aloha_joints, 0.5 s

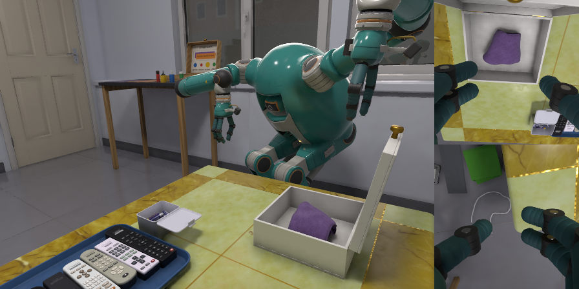R joints 116 38 -67 118 82 -100 84, 416 16 127, 0 0 -100, 94 33 0, 27, tips 0 -22 145, 12 22 146, -12 21 146. L joints 85 125 -46 75 -60 94 12, 452 612 317, 5 -8 -100, 89 45 1, 57, tips 0 40 145, 12 -35 147, -12 -35 147. Torso joints 136. Base. Camera 965 977 413, -45 -85 -27, -88 48 -3
[1.483, 2.182, -0.804, 1.304, -1.040, 1.644, 0.210, 0.46, 0.000, 0.040, 0.145, 0.012, -0.035, 0.147, -0.012, -0.035, 0.147, 2.026, 0.664, -1.162, 2.056, 1.435, -1.740, 1.473, 0.21, 0.000, -0.022, 0.145, 0.012, 0.022, 0.146, -0.012, 0.021, 0.146, 0.136, 0.000, 0.000, 0.000]

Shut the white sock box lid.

[1.457, 2.157, -0.827, 0.980, -1.057, 1.753, -0.076, 0.39, 0.000, 0.034, 0.145, 0.012, -0.033, 0.146, -0.012, -0.033, 0.146, 2.025, 0.664, -1.162, 2.056, 1.435, -1.740, 1.473, 0.21, 0.000, -0.022, 0.145, 0.012, 0.021, 0.146, -0.012, 0.022, 0.146, 0.136, 0.000, 0.000, 0.000]
